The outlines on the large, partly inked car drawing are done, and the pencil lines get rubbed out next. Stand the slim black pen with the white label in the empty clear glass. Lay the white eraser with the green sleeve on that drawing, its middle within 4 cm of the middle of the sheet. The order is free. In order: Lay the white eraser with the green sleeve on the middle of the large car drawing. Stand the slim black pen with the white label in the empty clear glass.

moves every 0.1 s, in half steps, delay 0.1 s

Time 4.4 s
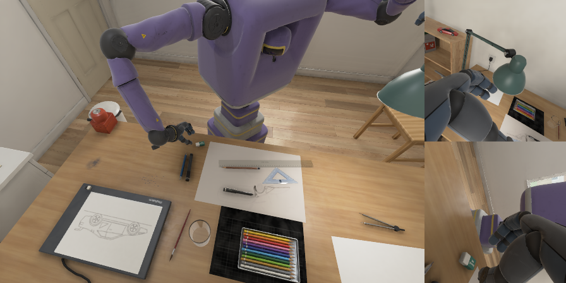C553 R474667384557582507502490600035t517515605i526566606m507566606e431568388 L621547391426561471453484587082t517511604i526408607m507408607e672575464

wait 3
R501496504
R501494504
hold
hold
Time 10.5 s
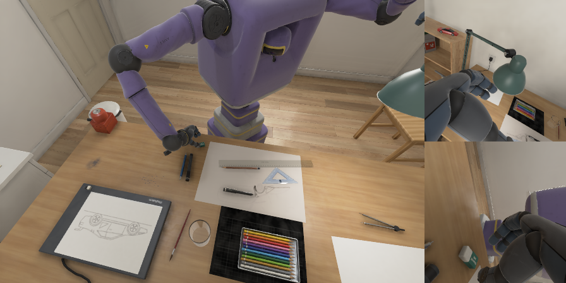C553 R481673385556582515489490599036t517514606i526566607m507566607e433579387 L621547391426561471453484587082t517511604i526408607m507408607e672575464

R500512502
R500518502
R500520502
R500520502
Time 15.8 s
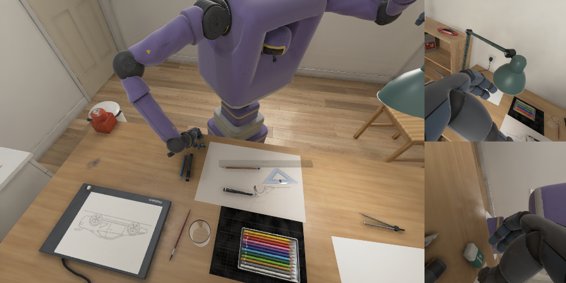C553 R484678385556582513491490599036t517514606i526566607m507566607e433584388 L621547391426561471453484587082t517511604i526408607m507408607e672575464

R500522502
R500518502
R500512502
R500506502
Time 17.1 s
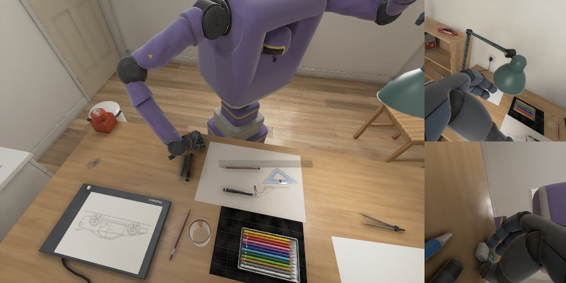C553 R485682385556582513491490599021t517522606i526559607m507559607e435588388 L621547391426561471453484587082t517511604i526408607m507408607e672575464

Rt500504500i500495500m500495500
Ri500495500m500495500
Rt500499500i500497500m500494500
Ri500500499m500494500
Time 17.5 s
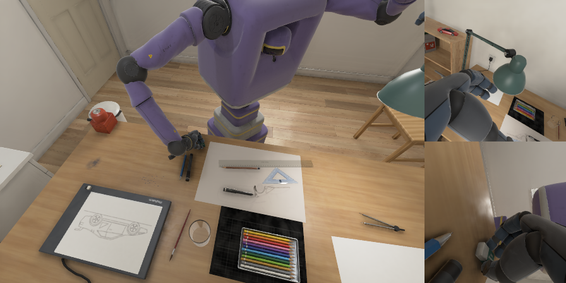C553 R485682385556582514491490599015t517524606i526555607m507555607e434588388 L621547391426561471453484587082t517511604i526408607m507408607e672575464

Rm500493499
R500492500
R500482500
R500464502i500502500
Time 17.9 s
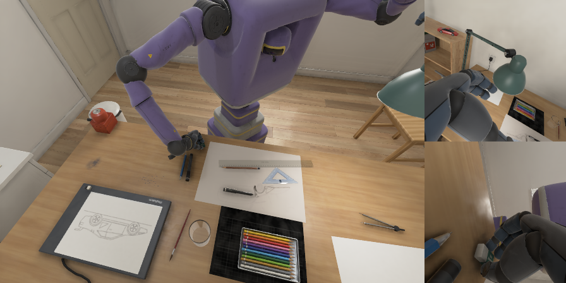C553 R485681385556582513491490599015t516522606i526553607m507553607e434588388 L621547391426561471453484587082t517511604i526408607m507408607e672575464

R501454504
R501460504t500503500i500499500m500499500 L501498504
R500472502t501508498i500496498m500498499
R500484502t501512497i500493497m500496498
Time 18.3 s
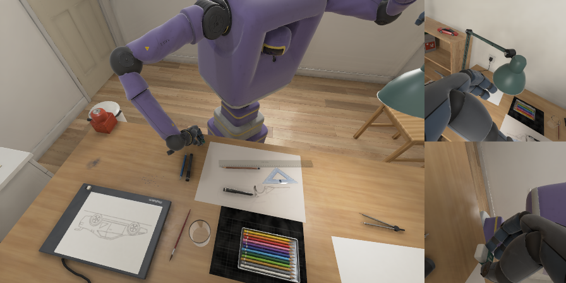C553 R485673385556582513491491599015t516522606i526553607m507553607e433581388 L621547391426561471453484587082t517511604i526408607m507408607e672575464

Rt502514496i500491496m500495498
hold
hold
R506494499500504500500
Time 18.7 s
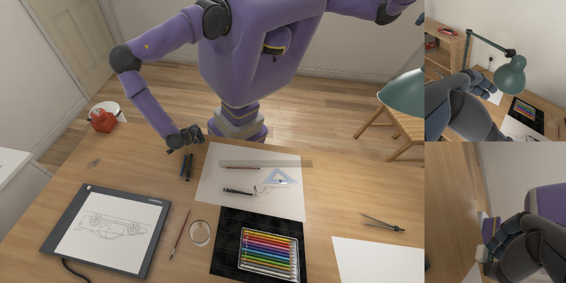C553 R485672385556582513491490599011t515525605i526552606m507552606e433579387 L621547391426561471453484587082t517511604i526408607m507408607e672575464

R513488493500512500500
R525478483500524500500
R534470475500532500500
R545466469502542498500
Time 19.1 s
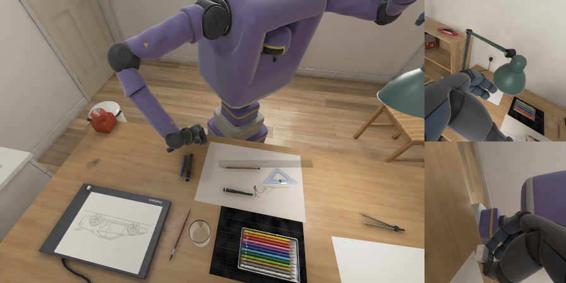C553 R489669382557582506503490599011t515525605i526552606m507552606e432578387 L621547391426561471453484587082t517511604i526408607m507408607e672575464

R552466465502548498500
R554474463500550498500
R554482463500550498500
R554490463500550498500
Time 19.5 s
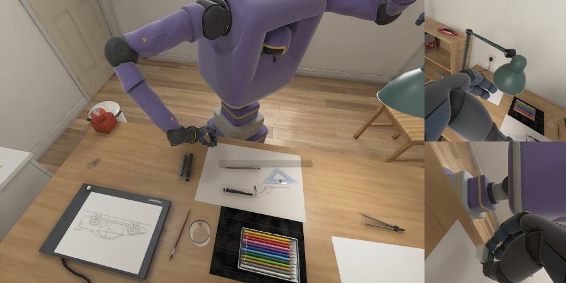C553 R500664373557581487538489592011t515525605i526552606m507552606e432573387 L621547391426561471453484587082t517511604i526408607m507408607e672575464

R556496463500550498500
R556498463502550498500
R555496461502552498500
R554496461500552500500t505512497i500491496
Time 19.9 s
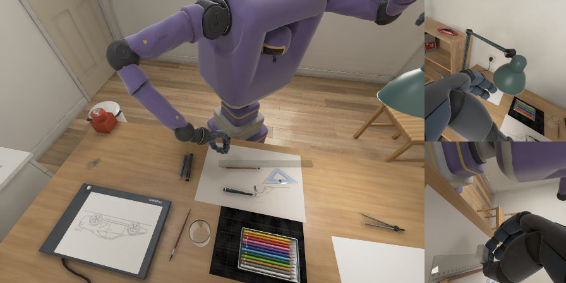C553 R511663364548581468569487571011t515525605i526552606m507552606e432576387 L621547391426561471453484587082t517511604i526408607m507408607e672575464

R552498465500548500500
R544498473500538500500
R531498480500528500500
R523498483500524498500
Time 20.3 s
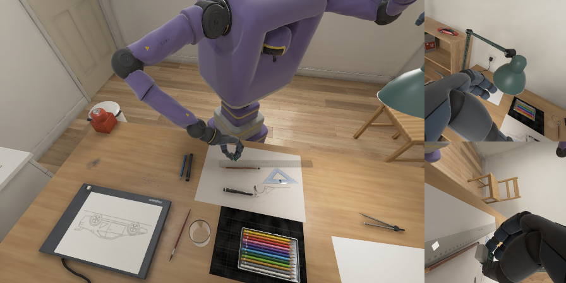C553 R521663356535582454588487545011t516524605i526552606m507552606e434581386 L621547391426561471453484587082t517511604i526408607m507408607e672575464

R524498485500522498500
R528500484500524498500
R532504477498528498500
R534512475500532500500
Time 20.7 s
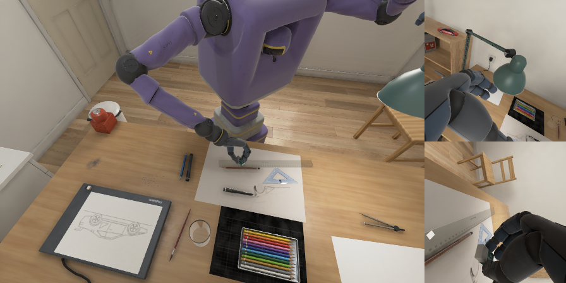C553 R527664352528581449595486529011t516524605i526552606m507552606e437584384 L621547391426561471453484587082t517511604i526408607m507408607e672575464

R537524472500536500500
R541536472500538500500
R536544477502534500500
R527548482500526500500
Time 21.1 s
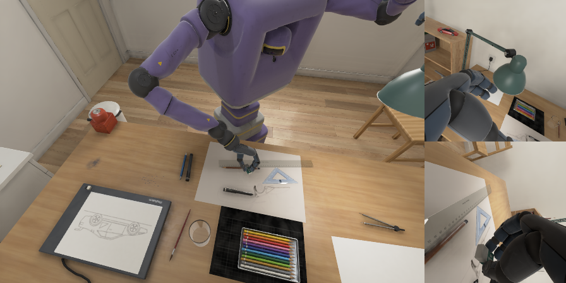C553 R535670345513582444599486502011t516524605i526552606m507552606e444592378 L621547391426561471453484587082t517511604i526408607m507408607e672575464

R516544489500516500500
R509536496
R502526500498502500500
R500520502
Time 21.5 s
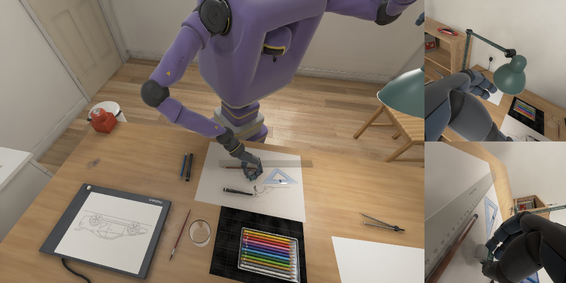C553 R538680342508582443599486492011t516524605i526552606m507552606e451602378 L621547391426561471453484587082t517511604i526408607m507408607e672575464

R498512500
R500506502
R498504502
hold
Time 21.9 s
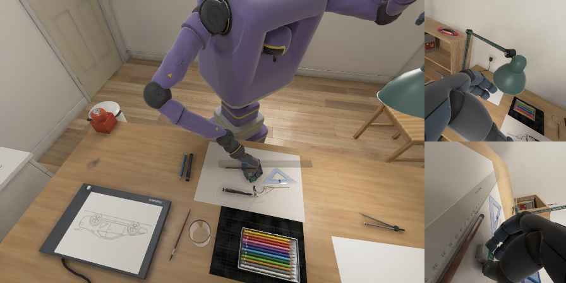C553 R539682342508581442599485492011t516524605i526552606m507552606e452605378 L622547391426561471453484587082t517511604i526408607m507408607e672575464

hold
hold
R496502503t504510498i500493498
R496500503t501504499i500497499m500499499
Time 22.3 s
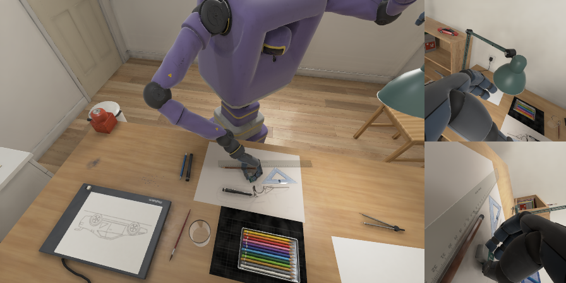C553 R539682342508581442599485492011t516524605i526552606m507551606e452605379 L622547391426561471453484587082t517511604i526408607m507408607e672575464

R496496503t500499500i500501500m500501500
R498492502t500497500i500503500m500503500
R498484502t501495500i500505500m500505500
R500476502t501492500i500511500m500509500
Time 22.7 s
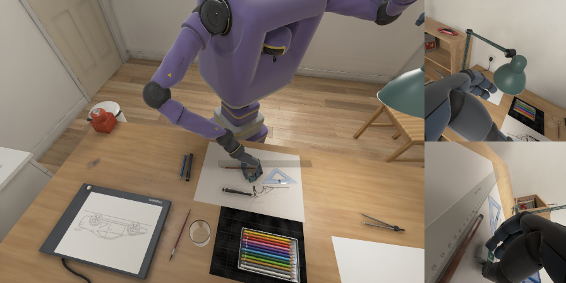C553 R538681342507582443599486492016t515522605i526554606m507554606e452604378 L622547391426561471453484587082t517511604i526408607m507408607e672575464

R499460504t501495500m500508500
R499446506t501498500i500506500m500506500
R496436509499506496500
R492434510500512492500
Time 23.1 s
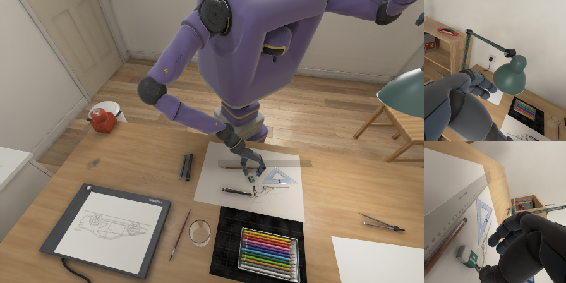C553 R538672343507582443599486492030t516517605i526563606m507563606e450599377 L621547391426561471453484587082t517511604i526408607m507408607e672575464

R485448507500522488500e481478506
R480464504499534482500e485492509
R478482500497544474500
R473494495498550470500
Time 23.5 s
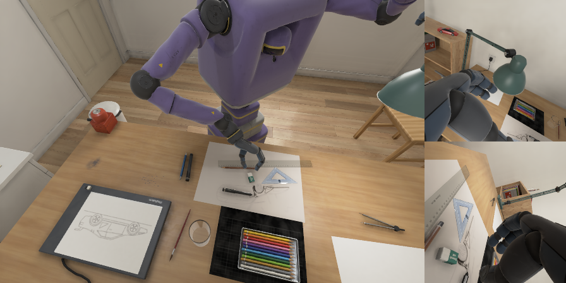C553 R535662344505581441593474472030t517517605i526563606m507563606e445595379 L621547391426561471453484587082t517511604i526408607m507408607e672575464

R471500496498552470500
R473500495496552470500
R473500495496552470500
R472498493498552470500
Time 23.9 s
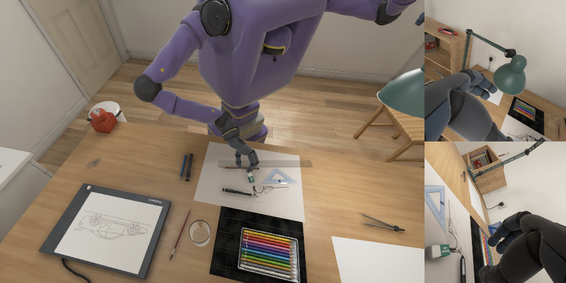C553 R528663342500579439567455441030t517517605i526563606m507563606e445601383 L621547391426561471453484587082t517511604i526408607m507408607e672575464

R472498493498554470500
R472500493497554472500e520536508
R470500494497552472500e522534506
R472498493498552470500
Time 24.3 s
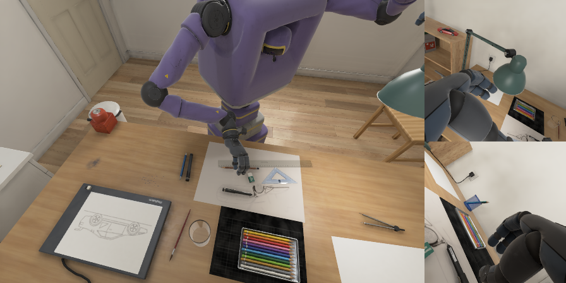C553 R522663340493580440527443422030t517517605i526563606m507563606e448608385 L621547391426561471453484587082t517511604i526408607m507408607e672575465

R475498495499546474500
R479498496498540478500
R483500497497530484500
R490498500498518490500
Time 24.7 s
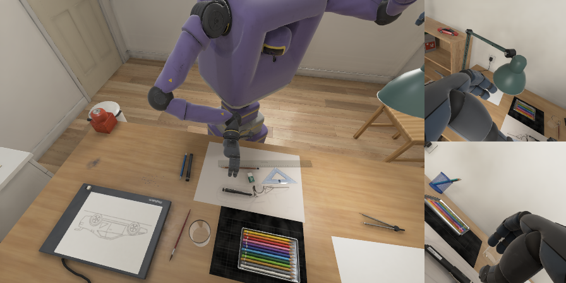C553 R517663339489581442489441420030t517517605i526563606m507563606e451615388 L622547391426561471453484587082t517511604i526408607m507408607e672575464

R496496501499508496500
hold
hold
R498502498506500499500
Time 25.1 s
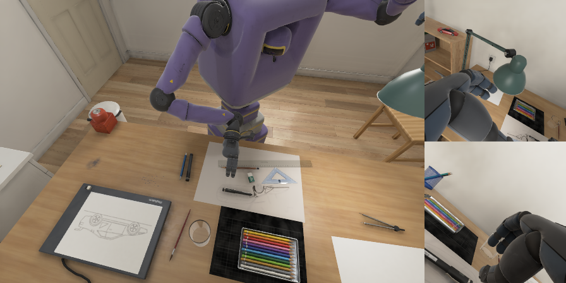C553 R516663339488581442483441421030t517517605i526563606m507563606e453617388 L622547391426561471453484587082t517511604i526408607m507408607e672575464

R497506494512500498500
R495512487522498496500
R494518481533498493500
R493524475541500492500
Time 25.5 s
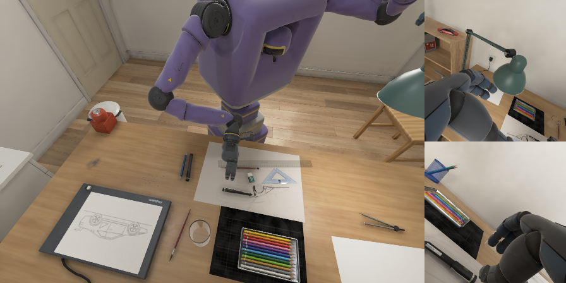C553 R515666337490588453482452414030t517517605i526563606m507563606e451615387 L622547391426561471453484587082t517511604i526408607m507408607e672575464

R493528473545500491500
R491528473547498491500
R491528475543498490500
R494526481533500492500
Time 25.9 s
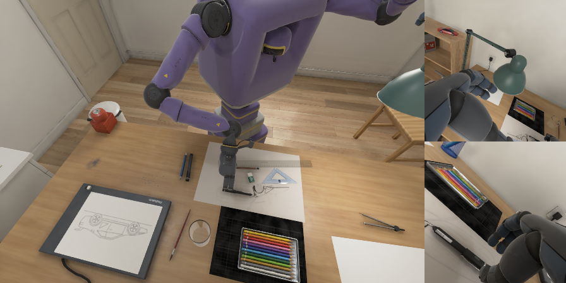C553 R514673331496599484481484403030t517517605i526563606m507563606e450610384 L622547391426561471453484587082t517511604i526408607m507408607e672575464

R495524487523500493500e510494488
R499524494514500497500
R498524498
R498522502
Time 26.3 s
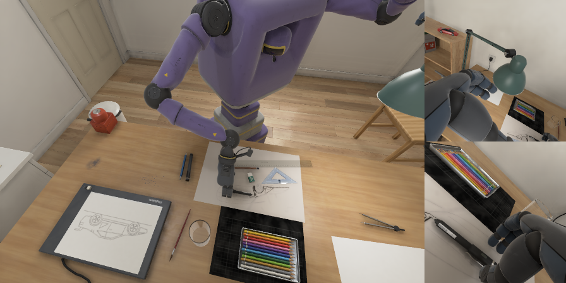C553 R513679329500600500481500402030t517517605i526563606m507563606e451608382 L621547391426561471453484587082t517511604i526408607m507408607e672575465

R498518502
R500510502
R500504502
hold
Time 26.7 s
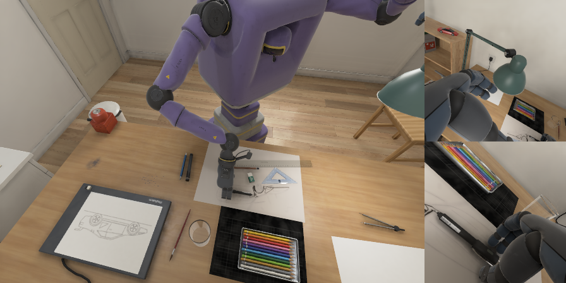C553 R513683329500600500481500402030t516517605i526563606m507563606e452610383 L621547391426561471453484587082t517511604i526408607m507408607e672575465

R498502502
hold
R498502502500500500500
Rt501505500i500495500m500495500
R498498502
R498496502
Rt500505500i500495500m500495500
